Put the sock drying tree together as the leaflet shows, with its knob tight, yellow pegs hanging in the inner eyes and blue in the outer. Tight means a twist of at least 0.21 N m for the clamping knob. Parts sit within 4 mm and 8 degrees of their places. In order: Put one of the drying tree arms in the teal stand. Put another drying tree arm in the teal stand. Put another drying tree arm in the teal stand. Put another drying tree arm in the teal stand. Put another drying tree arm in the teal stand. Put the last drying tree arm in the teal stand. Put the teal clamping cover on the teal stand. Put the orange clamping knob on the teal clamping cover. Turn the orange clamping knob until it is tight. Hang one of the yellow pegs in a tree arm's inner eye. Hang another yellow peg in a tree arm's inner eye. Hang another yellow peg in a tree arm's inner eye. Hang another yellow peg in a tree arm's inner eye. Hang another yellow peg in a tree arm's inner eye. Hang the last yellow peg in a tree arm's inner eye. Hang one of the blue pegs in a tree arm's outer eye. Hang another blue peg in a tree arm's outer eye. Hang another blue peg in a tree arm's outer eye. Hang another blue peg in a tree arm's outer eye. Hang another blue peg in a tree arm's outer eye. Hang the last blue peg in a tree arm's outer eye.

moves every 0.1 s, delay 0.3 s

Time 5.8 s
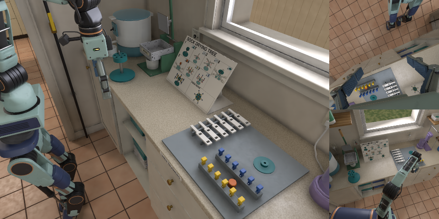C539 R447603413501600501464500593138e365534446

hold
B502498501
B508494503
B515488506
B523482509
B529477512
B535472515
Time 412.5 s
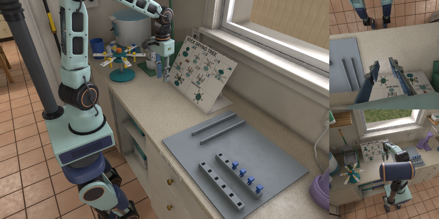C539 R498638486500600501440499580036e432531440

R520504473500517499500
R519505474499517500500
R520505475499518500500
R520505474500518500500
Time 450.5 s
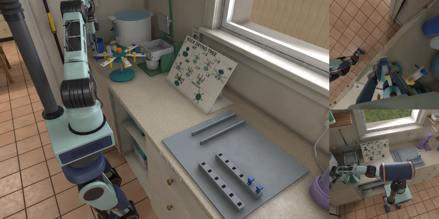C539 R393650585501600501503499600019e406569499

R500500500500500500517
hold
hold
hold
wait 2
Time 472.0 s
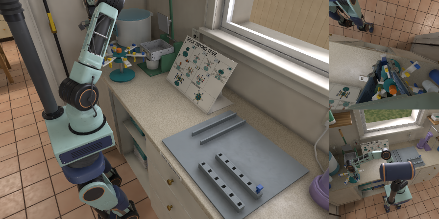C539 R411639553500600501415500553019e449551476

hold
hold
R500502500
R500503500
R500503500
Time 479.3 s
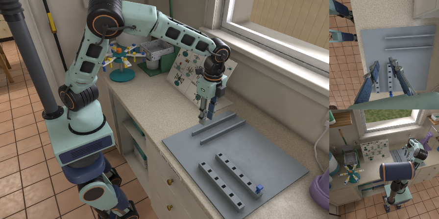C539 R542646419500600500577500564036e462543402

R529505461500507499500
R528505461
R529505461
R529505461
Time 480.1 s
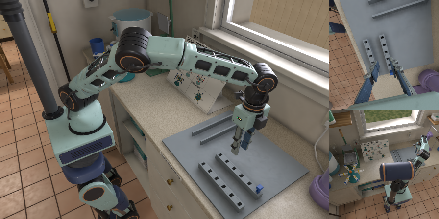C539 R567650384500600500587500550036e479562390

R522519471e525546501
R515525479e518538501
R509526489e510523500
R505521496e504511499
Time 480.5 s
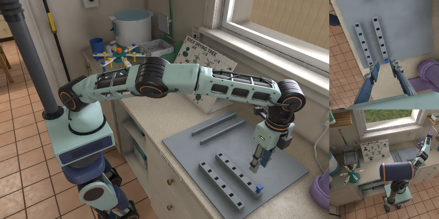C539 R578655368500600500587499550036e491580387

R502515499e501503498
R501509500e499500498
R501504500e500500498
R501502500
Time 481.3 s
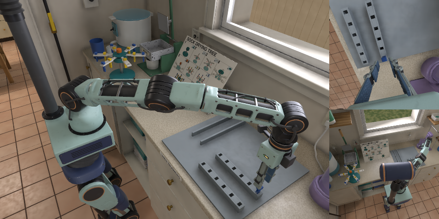C539 R582667363501600499587499550036e497594386

hold
R500504501
R500508501
R500510500
R500510500
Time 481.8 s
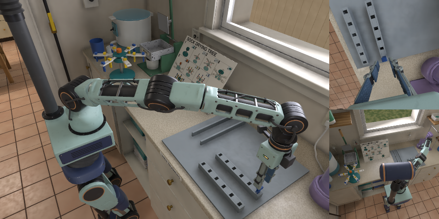C539 R582667363501600500587499550036e497593386

R500510500
R501509500
R501507500
R500505500
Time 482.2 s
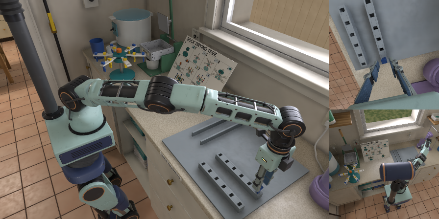C539 R582671363501600500587499550036e497594386

R500503500
hold
R500501500
hold
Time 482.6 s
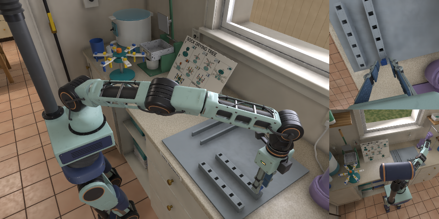C539 R582674363501600500587499550036e497596386

hold
hold
R500500500500501500464
hold
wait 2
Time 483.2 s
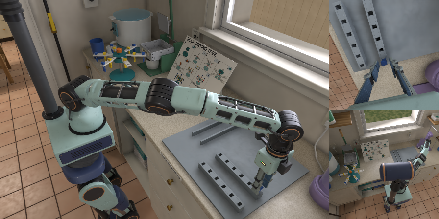C539 R582675363501600500587499550036e497596386

hold
hold
hold
hold
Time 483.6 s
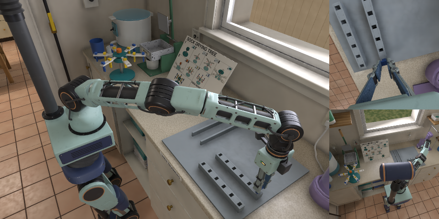C539 R582675363501600500587499549019e497596386

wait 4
R500495500
R500490500
R500485500
R500482500
R500477500
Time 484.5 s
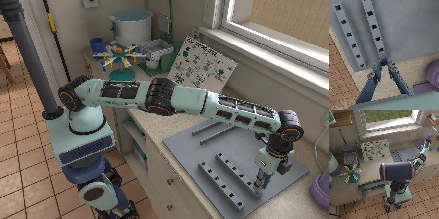C539 R582674363501600500587499549019e497596386

R500473501
R499468501
R497465503
R491466512500500501500
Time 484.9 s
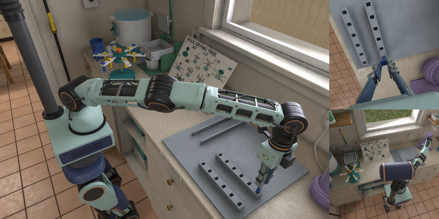C539 R582666363501600500587499549019e497593387

R484470522
R477478530
R473488536e468452498
R471495539
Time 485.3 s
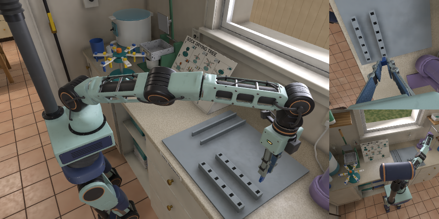C539 R581651366501600499587499549019e495587389

R471496540
R471496541
R471496540
R471496539e478476512
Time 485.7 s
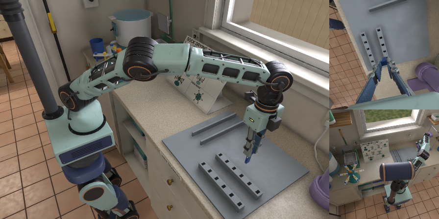C539 R570645381501600499587500549019e482565389

R471495538e479478512
R471495539e479480514
R472495540e480481516
R472496539e481483516
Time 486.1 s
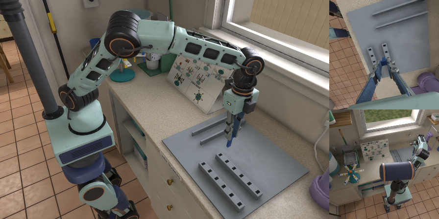C539 R557643398501600499587499549019e472552395

R471496540e481484517
R471496539e481486518
R471495539e481487517
R472496539e482488517
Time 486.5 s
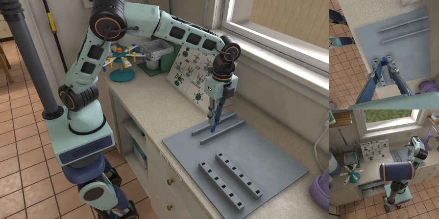C539 R545641416501600499587499549019e462543403

R471496540500501501500e482490517
R471496540
R471496540
R472496539
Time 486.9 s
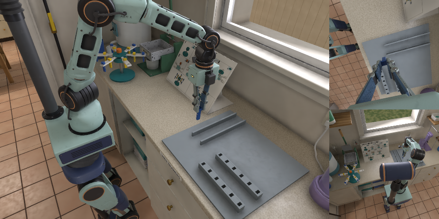C539 R532639433501600499587499549019e454537411

R472496539501500500500
R471496539
R471496538
R472496539
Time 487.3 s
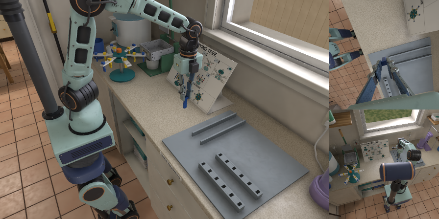C539 R520638451501600499588500548019e446533419

R472496539
R472496538e496499506
R471496539
R471496539501501501500
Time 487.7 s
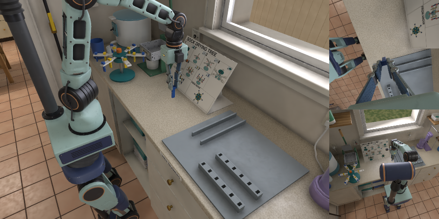C539 R507636468501600499588499548019e439531425

R471496540
R472496539
R472497539500500500500
R471496539
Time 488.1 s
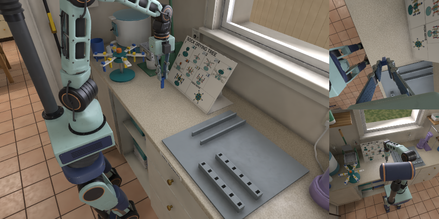C539 R495634486501600499588500548019e438531428

R471496539e516505510
R472496539
R473496539
R471496540
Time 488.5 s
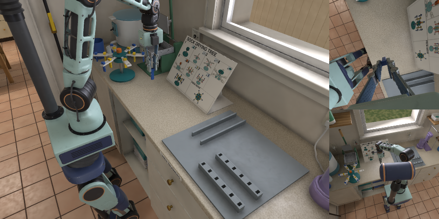C539 R482633503501600499588500547019e441532432

R471496539
R473496538e514511525
R473497538e513512527
R474497537e509512528
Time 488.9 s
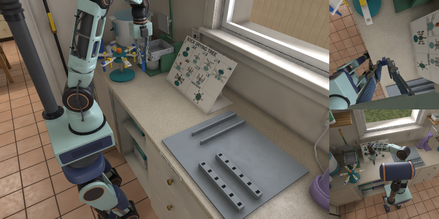C539 R470631521501600499588500547019e449535440

R475498534e505512528
R478498530501501500500
R481499526
R485504521
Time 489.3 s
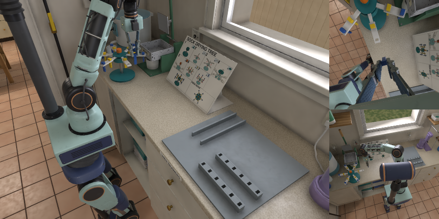C539 R458629537501600498588500547019e455541452

R489510515
R493512509
R497510503
R500507500
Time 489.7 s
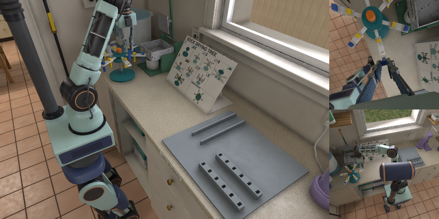C539 R450629549501600499588500547019e455545463

R500504500
R500503500
hold
R500501500
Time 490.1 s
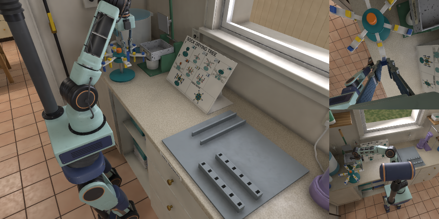C539 R448634551501600499588499547019e455547466

hold
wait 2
R499503500
R498505500
R498505500
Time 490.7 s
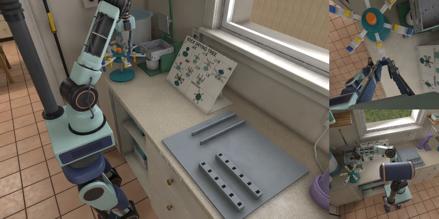C539 R448635551501600499588500547019e455547466

R499504500
R500503500
hold
R500501500500499500500
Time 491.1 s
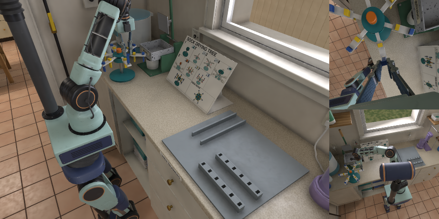C539 R447637551501600499588500547019e455547467

hold
hold
hold
hold
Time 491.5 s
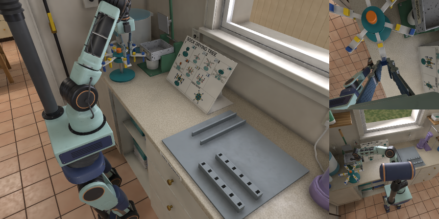C539 R447637551501600499588500547019e455548467

R500501500
R500503500
R500504500e504502501
R500503500
R500503500
hold
R500501500
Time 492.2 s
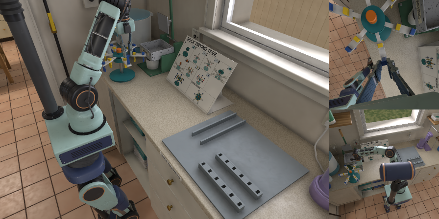C539 R447638551501600499588499547019e456548467

hold
hold
R500501500
R500503500
R500503500
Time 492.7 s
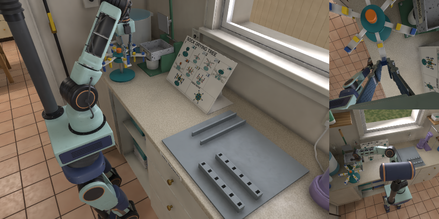C539 R447639551501600499588500547019e457548467

R500503500
R500502500
hold
hold
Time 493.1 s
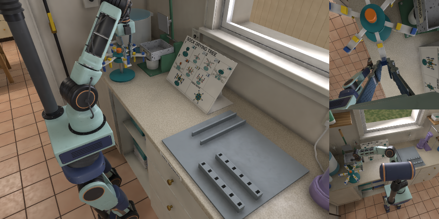C539 R447640551501600499588500547019e457548467

R500503500
R500507500
R500510500
R500510500
R500511500
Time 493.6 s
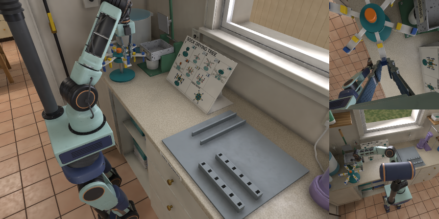C539 R447641551501600499588500547019e457549468

R500511500
R500509500
R500508500
R500506500
